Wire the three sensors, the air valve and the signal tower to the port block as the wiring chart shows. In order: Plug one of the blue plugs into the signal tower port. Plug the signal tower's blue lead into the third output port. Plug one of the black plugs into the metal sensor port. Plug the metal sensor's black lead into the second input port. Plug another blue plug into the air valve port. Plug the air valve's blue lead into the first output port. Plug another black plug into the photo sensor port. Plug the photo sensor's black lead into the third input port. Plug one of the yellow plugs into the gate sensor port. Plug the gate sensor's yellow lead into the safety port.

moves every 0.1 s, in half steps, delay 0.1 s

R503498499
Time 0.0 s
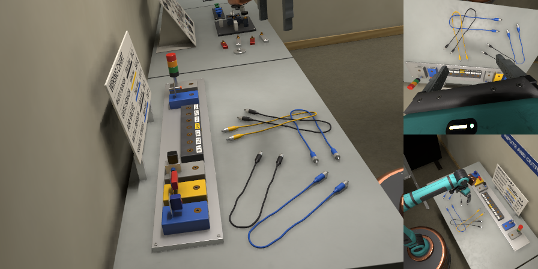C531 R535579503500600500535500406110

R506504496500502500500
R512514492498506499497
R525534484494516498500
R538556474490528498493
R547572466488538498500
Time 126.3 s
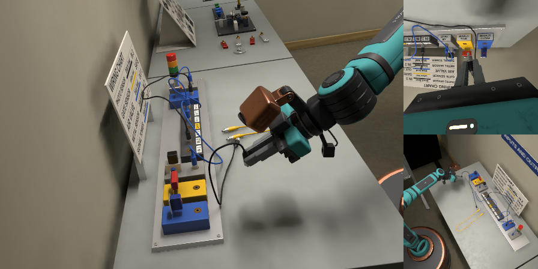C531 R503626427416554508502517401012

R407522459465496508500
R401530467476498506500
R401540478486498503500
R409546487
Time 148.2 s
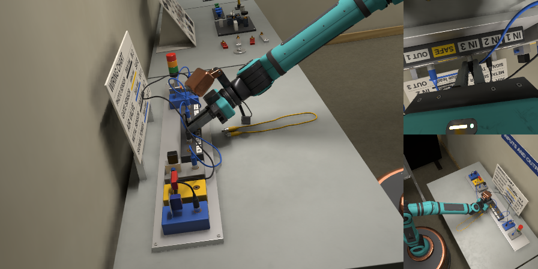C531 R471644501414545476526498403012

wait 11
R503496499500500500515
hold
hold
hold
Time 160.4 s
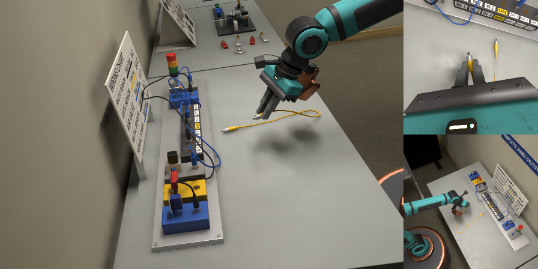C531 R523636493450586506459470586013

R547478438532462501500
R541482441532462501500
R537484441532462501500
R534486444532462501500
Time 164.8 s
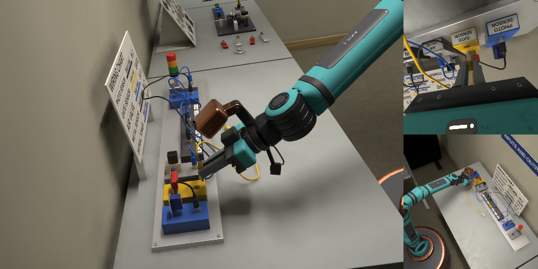C531 R479638439414551503496500400013

hold
hold
hold
hold
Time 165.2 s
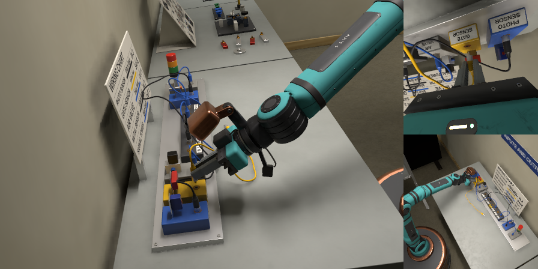C531 R476638440414551503496500400013

R500500500
R500502500
R500506500
R500508500
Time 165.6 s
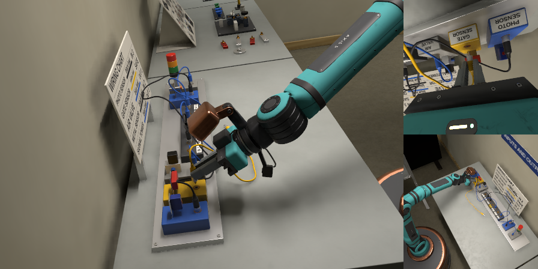C531 R476639440414551503496500400013

R502510501
R502510501
R502510501
R502510501
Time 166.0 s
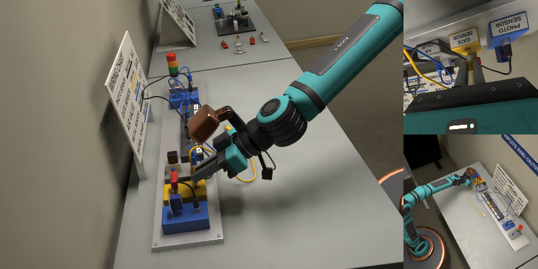C531 R476640440414551503496500400013

R502510501
R502510501
R501510498
R501510498
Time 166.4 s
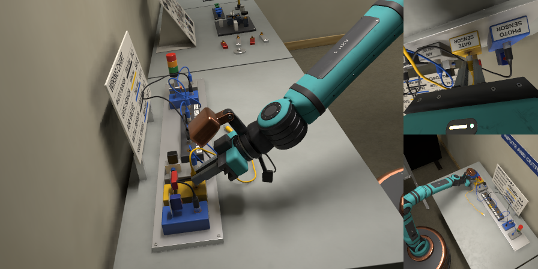C531 R476642440414550503496500400013

R500512500
R500514500
R500516500
R500516500
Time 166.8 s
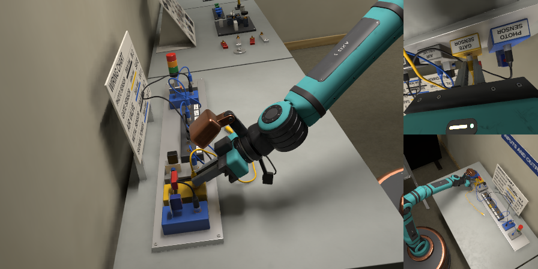C531 R476643440413550504496500400013

R500512500
hold
hold
hold
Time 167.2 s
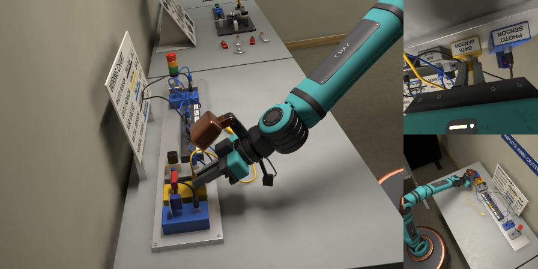C531 R476644440413549503496500400013

R500506500
R500500500
R500496500
R500492500
R500490500
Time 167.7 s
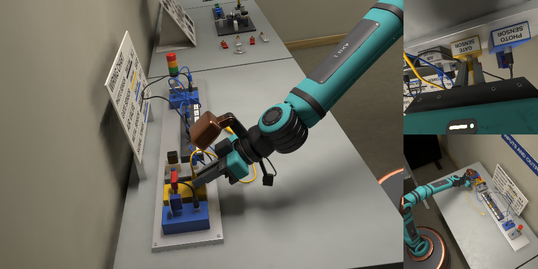C531 R476644440413550504496500400013

hold
hold
hold
hold
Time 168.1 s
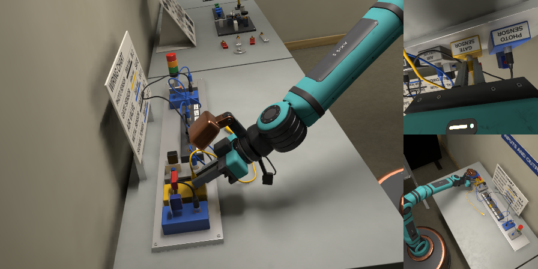C531 R476644440414551503496500400013

R502496501500500500500
hold
hold
hold
R502498501
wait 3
R502498501500500500515
hold
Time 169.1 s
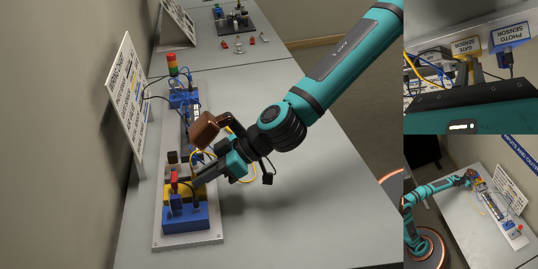C531 R476644440414551504496500400013

hold
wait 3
R511488500499500502500
R526476499
R552458503
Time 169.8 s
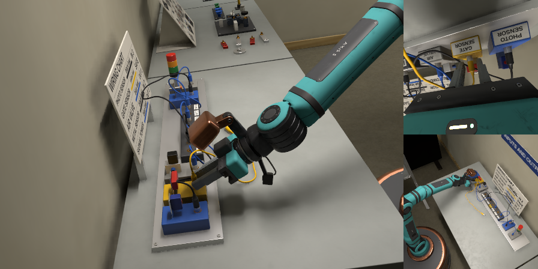C531 R476644440414551504496500400028

R577442505501500503500
R591430513506498502500
R597424521513498500500
R588430529525496496500
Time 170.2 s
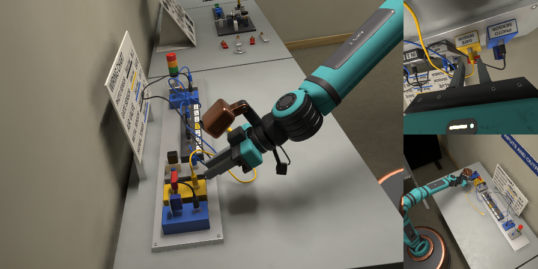C531 R486637440414550504496501400028

R576438537536494494500
R561452542544494491500
R550460544547492488500
R541468545548492486500
